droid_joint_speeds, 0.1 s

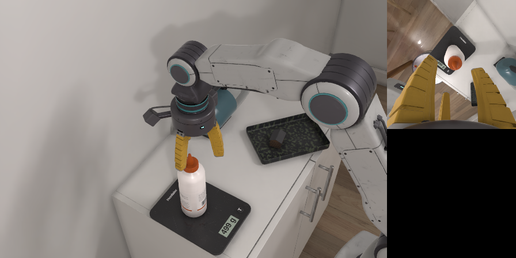R joints -2 28 80 72 125, 511 20 1045, 1 0 -100, 84 -54 1, 76. Torso joints 455. Camera 133 517 1768, 42 -55 -72, -82 -56 -5

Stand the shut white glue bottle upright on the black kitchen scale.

[-0.02, -0.53, 0.57, 0.02, 0.02, 0.03, 0.000]
